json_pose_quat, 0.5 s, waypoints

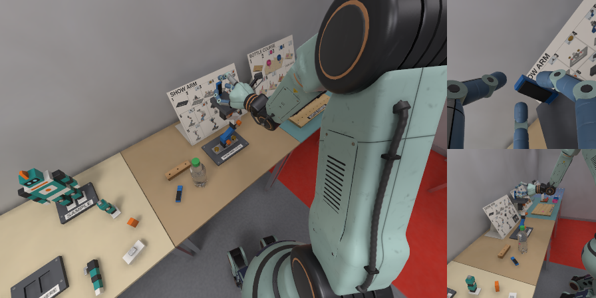R 598 16 375, 92 36 -13, -10 -10 -99, 41, tips 0 -29 146, 25 14 146, -25 14 146. Base. Camera 42 188 780, 55 -18 -82, -30 -95 0
{"arm": {"position": [0.598, 0.016, 0.375], "rotation": [0.533, -0.632, 0.407, -0.387], "gripper": 0.041, "thumb": [0.000, -0.029, 0.146], "index": [0.025, 0.014, 0.146], "middle": [-0.025, 0.014, 0.146]}, "base": [0.000, 0.000, 0.000]}

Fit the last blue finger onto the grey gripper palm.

{"arm": {"position": [0.583, 0.010, 0.378], "rotation": [0.533, -0.632, 0.408, -0.388], "gripper": 0.042, "thumb": [0.000, -0.028, 0.146], "index": [0.026, 0.014, 0.146], "middle": [-0.026, 0.014, 0.146]}}
